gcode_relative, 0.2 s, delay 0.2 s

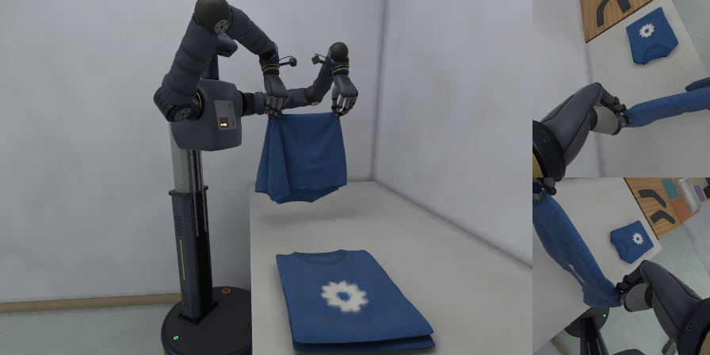R 343 4 437, -29 20 -94, 77 -54 -35, 0, tips 12 42 123, 22 51 126, 1 51 127, -13 47 122, -27 49 109. L 531 142 437, -27 23 -94, -72 60 35, 0, tips 21 -37 125, 22 -53 127, 4 -49 126, -13 -47 122, -28 -48 109. Base. Camera 805 -940 447, -46 86 -23, 88 47 -2

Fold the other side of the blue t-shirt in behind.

T1 G91 G1 X18.0 Y-29.8 Z-1.9 A-0.8 B-1.2 C-1.4 S0.0
T2 G91 G1 X18.9 Y-32.2 Z-1.8 A-0.6 B-1.1 C-0.9 S0.0
